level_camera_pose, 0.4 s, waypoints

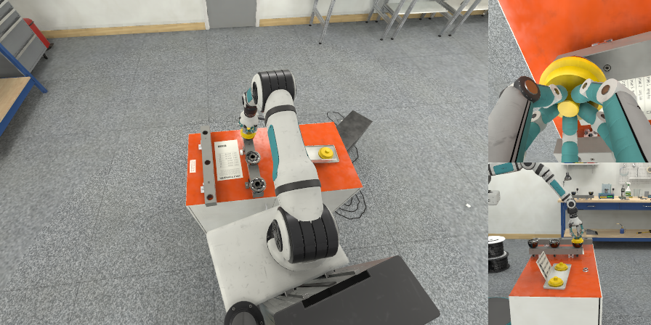R 25 897 776, -3 98 17, -89 5 -45, 20, tips 0 -18 145, 16 -5 145, 9 14 145, -11 15 145, -18 -6 146. Base. Camera 1062, 0 85 52, 100 0 0
R506724444497598517411505455020t500500500i500500500m500500500r500500500l500500500 B500500500

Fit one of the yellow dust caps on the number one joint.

R507722444497598517411505455028t500495500i506498500m504505500r497505500l495499499
